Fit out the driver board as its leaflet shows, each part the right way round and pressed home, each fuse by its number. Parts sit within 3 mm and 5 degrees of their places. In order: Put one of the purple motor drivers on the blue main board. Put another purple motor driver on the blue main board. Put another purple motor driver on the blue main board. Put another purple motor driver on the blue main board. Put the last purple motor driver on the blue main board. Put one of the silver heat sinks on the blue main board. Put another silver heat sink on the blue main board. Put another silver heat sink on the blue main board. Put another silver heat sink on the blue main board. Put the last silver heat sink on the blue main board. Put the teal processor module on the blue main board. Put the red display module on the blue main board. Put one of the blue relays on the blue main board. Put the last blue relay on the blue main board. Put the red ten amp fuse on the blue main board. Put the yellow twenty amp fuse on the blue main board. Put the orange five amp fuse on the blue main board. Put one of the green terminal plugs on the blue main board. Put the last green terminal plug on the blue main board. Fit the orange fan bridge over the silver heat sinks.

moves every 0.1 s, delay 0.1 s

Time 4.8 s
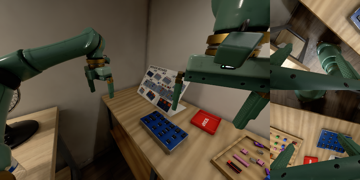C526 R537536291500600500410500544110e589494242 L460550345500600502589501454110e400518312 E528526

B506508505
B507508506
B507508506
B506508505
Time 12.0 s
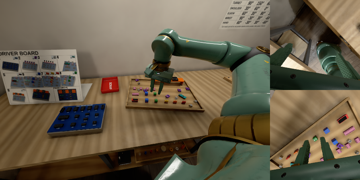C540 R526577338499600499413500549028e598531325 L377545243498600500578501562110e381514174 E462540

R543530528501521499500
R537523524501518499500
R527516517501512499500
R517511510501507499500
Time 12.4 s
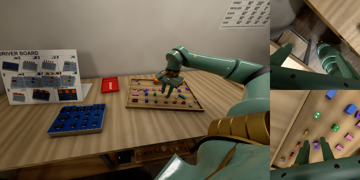C540 R545591350500600499432500573028e609541315 L377545243498600500578501562110e381513174 E462540

R508506505500504499500
R503502502
hold
R500500500501500500500
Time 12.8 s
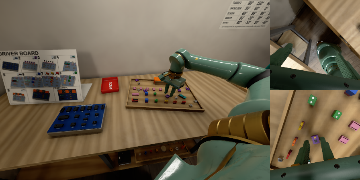C540 R549594353500600499438501578028e610542313 L377545243498600500578501562110e381513174 E462540

hold
hold
R500503500
R500506501500499500500
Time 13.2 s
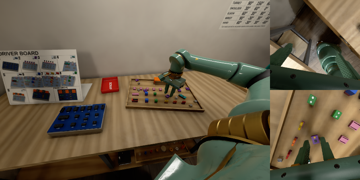C540 R549594353500600500438500578028e610542313 L377545243498600500578501562110e381513174 E462540

R500508501
R500509500
R500507500
hold
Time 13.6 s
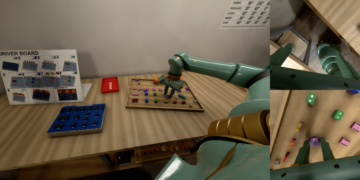C540 R549598354500600500437501578028e610542313 L377545243498600500578501562110e381513174 E462540

R500501499
R500500499500500500472
hold
hold
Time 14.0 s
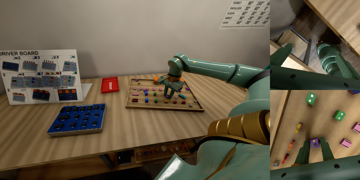C540 R549599354500600500437501578017e610542313 L377545243498600500578501562110e381513174 E462540

hold
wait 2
R500497500
R500493500
R501487500
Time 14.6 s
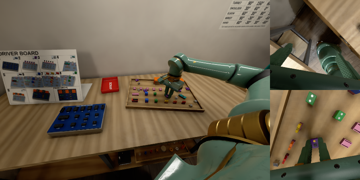C540 R549598354500600500437501578017e610542314 L377545243498600500578501562110e381513174 E462540

R501482499
R500485499
R500491500
R500496500
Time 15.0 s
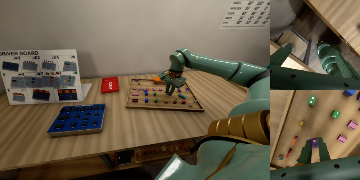C540 R549592354500600500437500578017e610542314 L377545243498600500578501562110e381513174 E462540

hold
hold
R500496500
R499492500500499500500
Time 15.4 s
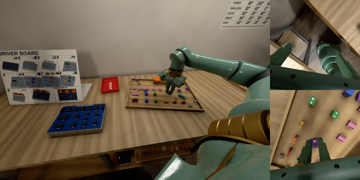C540 R549591354500600500437501578017e610542314 L377545243498600500578501562110e381513174 E462540

R494484498500498500500
R487480496500496500500
R473484493500492500500
R460493489500489500500
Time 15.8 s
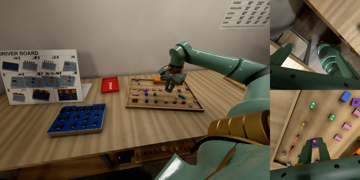C540 R546585353500600500434500575017e608540316 L377545243498600500578501562110e381513174 E462540

R451498486500486500500e471479526 Le500501500
R446499484500484501500e465475527
R444498485500484501500
R443499484499483501500
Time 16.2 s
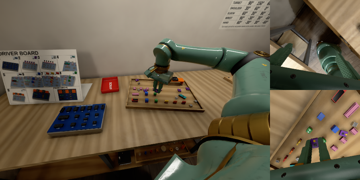C540 R526583347501600500420501560017e596531327 L377545243498600500578501562110e381514174 E462540

R442500485499483501500
R441500485500484501500
R441499485500484502500
R441499485500483502500
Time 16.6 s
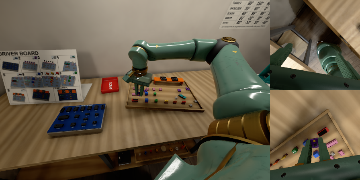C540 R501583341502600500408502539017e573524337 L377545243498600500578501562110e381514174 E462540

R442499485500483501500
R442499484500483501500
R443500484500484501500
R443501485500484501500
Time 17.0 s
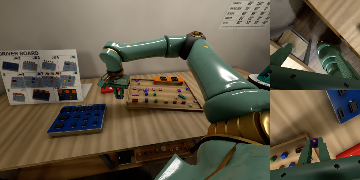C540 R475583334501600500401501514017e547521341 L377545243498600500578501562110e381514174 E462540

R448503487500485501500
R455506489501487501500
R468510492501491502500
R481512495500494501500
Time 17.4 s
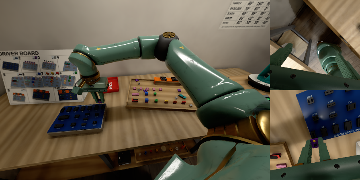C540 R451585327502600500400502490017e522522336 L377545243498600500578501562110e381514174 E462540

R492509498500497501500
R498505499
hold
hold
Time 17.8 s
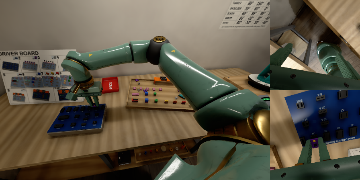C540 R448589326501600500401501487017e519523335 L377545243498600500578501562110e381514174 E462540

hold
hold
hold
R501499500
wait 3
R501500499
R501502499
R501504500
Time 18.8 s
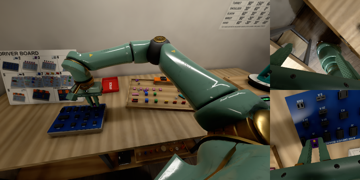C540 R448589326500600500401500487017e520523336 L377545243498600500578501562110e381514174 E462540

R501505500
R501505499
R500505499
R500504500
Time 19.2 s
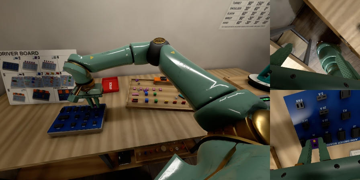C540 R448591326500600501401500487017e520525336 L377545243498600500578501562110e381514174 E462540

R501503500
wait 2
R501501500
R501499500
R501498500
hold
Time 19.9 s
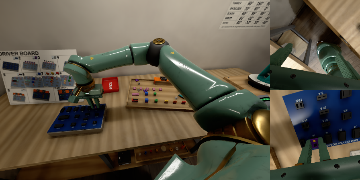C540 R448592326501600501401501487017e520525336 L377545243498600500578501562110e381514174 E462540

hold
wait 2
R501499499500500500514
R501499499500500500507
hold
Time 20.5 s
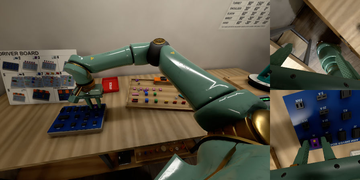C540 R448591326500600500401500487031e520525336 L377545243498600500578501562110e381514174 E462540

R500499500
hold
hold
hold
hold
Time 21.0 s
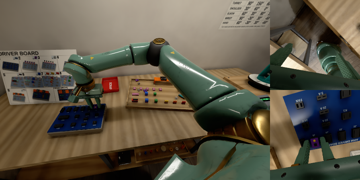C540 R448591326500600500401500487024e520525336 L377545243498600500578501562110e381514174 E462540

R501498500
R501493500
R504485500500501500500
R509476502500504500500
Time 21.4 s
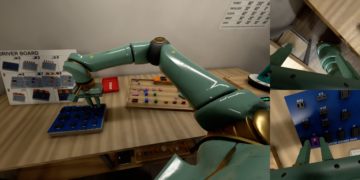C540 R449589326500600500401500487024e520524336 L377545243498600500578501562110e381514174 E462540

R519475506500508500500
R533482511500513500500
R545491515500517500510
R553496517500520500500
